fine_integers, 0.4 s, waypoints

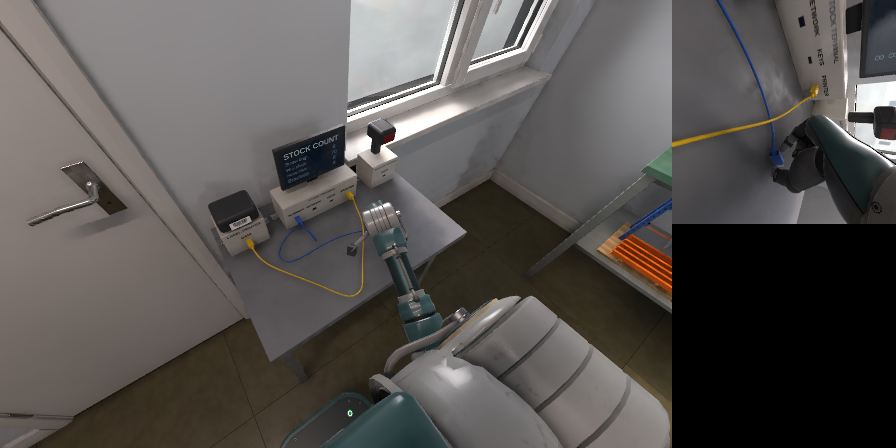R 448 -436 22, -14 -55 -82, 99 -5 -14, 14, tips 15 27 124, 15 67 126, 6 43 74, -10 41 66, -22 40 59. Base. Head -33 52. Camera 115 -45 674, 52 -33 -79, -55 -84 0
44788,-43592,2191,19452,19227,-7396,1373,1507,2655,12445,1515,6737,12577,624,4320,7410,-997,4056,6637,-2170,3957,5912,0,0,0,-5766,9058

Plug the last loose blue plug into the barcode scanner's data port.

44807,-43415,1407,18859,18710,-8093,1388,1516,2644,12446,1500,6747,12574,662,4332,7354,-998,4059,6652,-2142,3948,5849,8,-1,1,-5764,9059
